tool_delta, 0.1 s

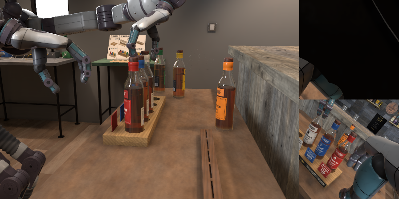R -219 137 729, 33 94 8, 91 -34 23, 60, tips 21 18 153, 30 98 155, 6 98 155. L -19 95 999, 0 100 -2, 81 1 59, 56, tips 22 -19 153, 30 -96 154, 6 -97 155. Camera 335, 0 25 97, 100 0 0

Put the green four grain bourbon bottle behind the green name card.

R500500500500500500501t500500500i500500500 L500500486t500500500i500500500m500500500
